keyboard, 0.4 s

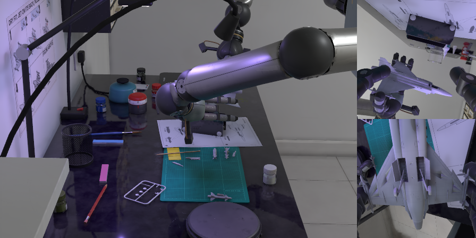R 137 559 1477, -20 80 -56, 10 59 81, 114, tips 0 -69 145, 23 63 147, 0 63 147, -23 66 146. L 62 584 1360, 30 49 82, -95 17 25, 72, tips 0 51 145, 23 -102 130, 0 -39 141, -23 -102 129. Base. Camera 1476, 1 41 91, 100 -1 0

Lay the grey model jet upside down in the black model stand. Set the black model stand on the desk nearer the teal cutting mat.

R> a7 f15 w23 i12 e2 l5 x15 L> a2 f23 s4 k11 e17 j24 x29 thumb 0 -10 -11 middle 0 14 -5
